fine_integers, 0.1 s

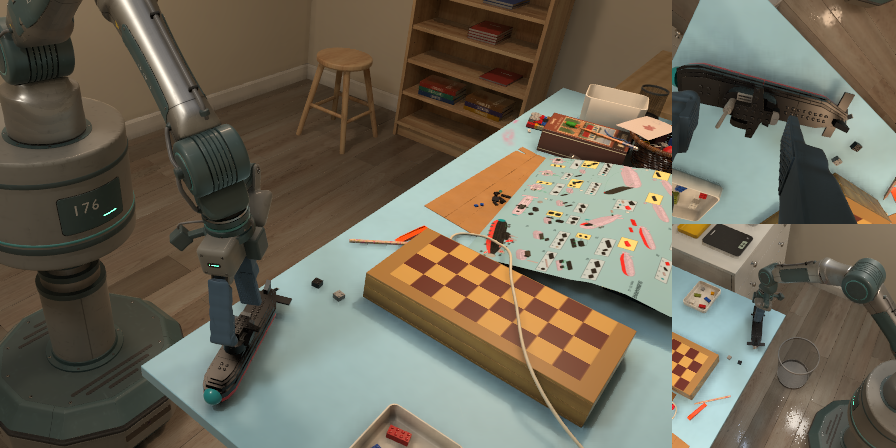R 694 -68 92, 9 17 -98, -40 91 12, 79. Camera 1179 -550 697, -48 68 -56, 78 62 9
69364,-6753,9231,-6037,29480,2280,7851

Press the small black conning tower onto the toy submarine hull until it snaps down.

69766,-7541,11160,-6170,30152,2081,7851
